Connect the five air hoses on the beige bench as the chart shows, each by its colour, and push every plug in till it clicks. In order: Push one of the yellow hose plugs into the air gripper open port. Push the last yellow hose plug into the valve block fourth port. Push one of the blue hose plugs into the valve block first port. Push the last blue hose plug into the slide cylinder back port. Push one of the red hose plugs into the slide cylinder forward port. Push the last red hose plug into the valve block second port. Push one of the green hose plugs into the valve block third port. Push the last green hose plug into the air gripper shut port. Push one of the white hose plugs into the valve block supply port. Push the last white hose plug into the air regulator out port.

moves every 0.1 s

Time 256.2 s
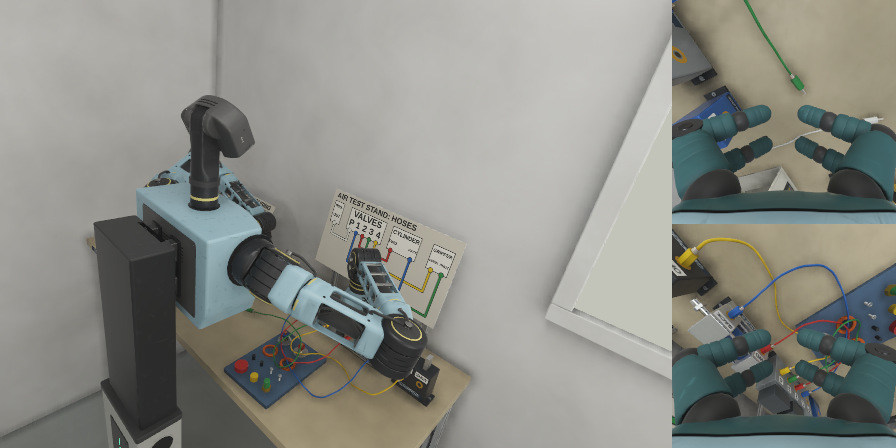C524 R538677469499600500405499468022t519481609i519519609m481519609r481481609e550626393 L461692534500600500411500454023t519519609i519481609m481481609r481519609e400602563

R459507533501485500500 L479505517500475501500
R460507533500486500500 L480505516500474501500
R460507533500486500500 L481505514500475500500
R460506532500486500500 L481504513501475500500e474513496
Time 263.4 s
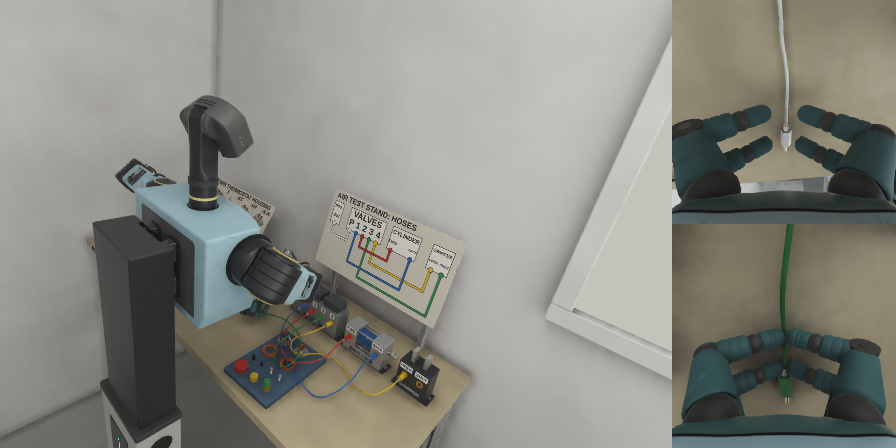C524 R468720523523597487453500412000t519493610i519509610m481509610r481492610e502649472 L418714536500600500564500423023t519519609i519481609m481481609r481519609e355618548

R500492498501500503500
R501490498502500504500
R501489498502500504500
R501489498502500504500
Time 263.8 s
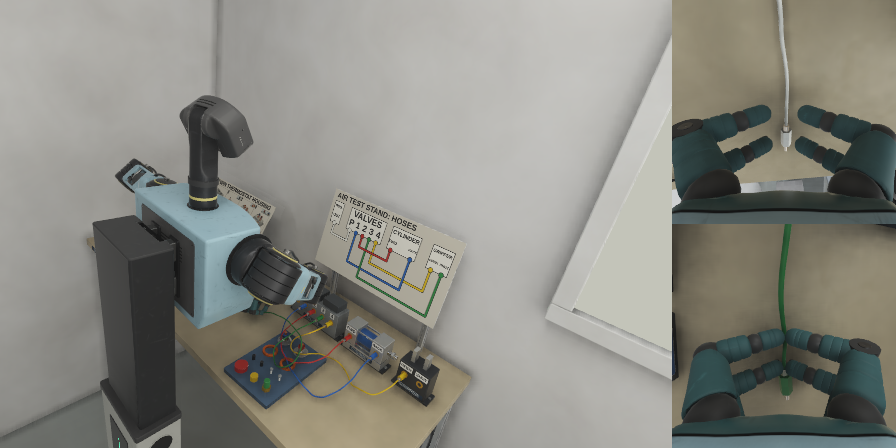C524 R468717523519598490453500412000t519493610i519509610m481509610r481492610e505648471 L418714536500600500564500423023t519519609i519481609m481481609r481519609e355618548

R501489499502500504500
R501489499502500504500
R500489499502500505500
R500490499502500504500
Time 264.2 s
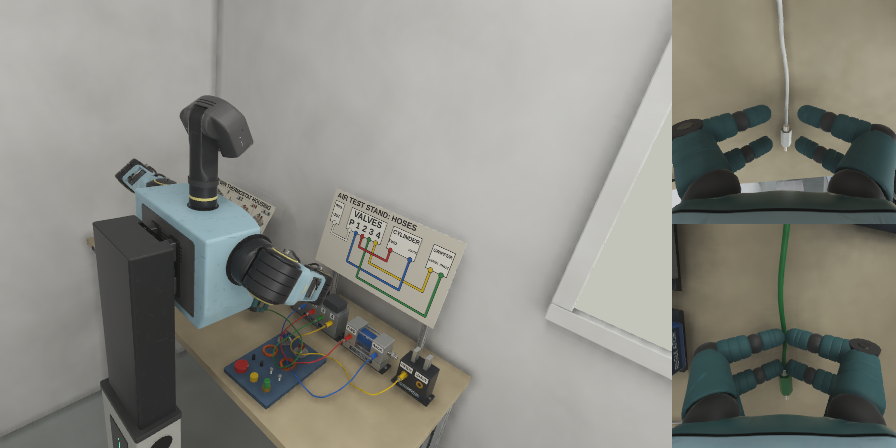C524 R468714523515599492453500412000t519493610i519509610m481509610r481492610e508648470 L418714536500600500564500423023t519519609i519481609m481481609r481519609e355618548

R501492498502500504500
R501494498
hold
hold
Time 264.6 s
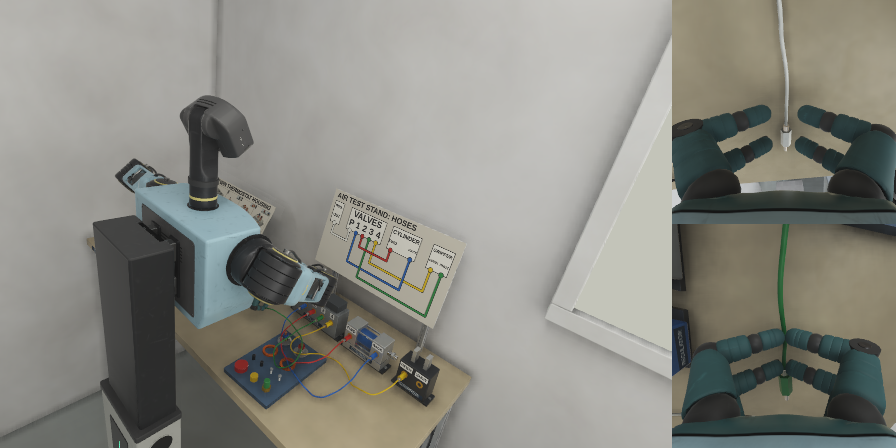C524 R468713523512599493453500412000t519493610i519509610m481509610r481492610e511648469 L418714536500600500564500423023t519519609i519481609m481481609r481519609e355618548

hold
hold
R501490499501501501500
R503479498501501503500
R506462497503502505500
